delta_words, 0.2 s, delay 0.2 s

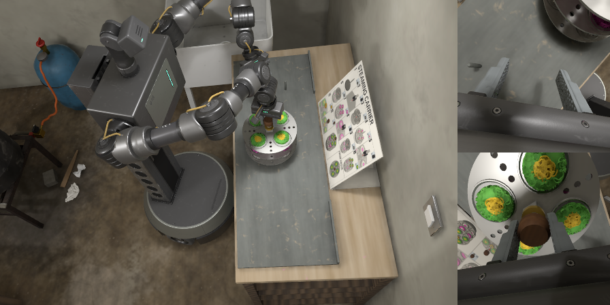R -24 1298 825, 0 100 0, -95 0 32, 39. L -42 1345 1054, 26 87 -43, -86 0 -52, 68. Camera 1506, -12 87 47, 99 14 0

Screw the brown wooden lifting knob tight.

R right 0 ccw 11 close 11 L right 0 tipaway 0
